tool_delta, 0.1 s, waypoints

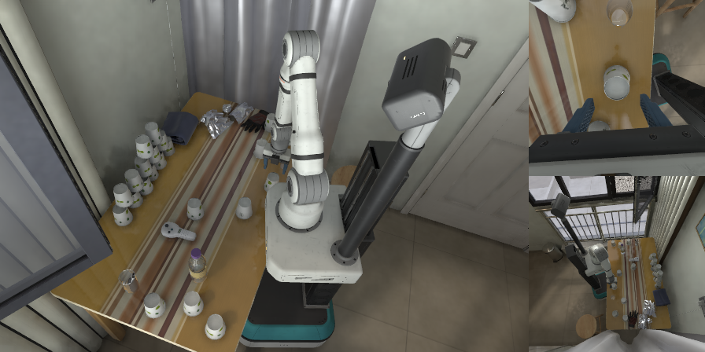R 148 1158 949, 0 100 0, 96 0 -29, 72. Base. Camera 1297, 7 79 61, 100 -9 0

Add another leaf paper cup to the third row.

R499499519500501500500 B499500500
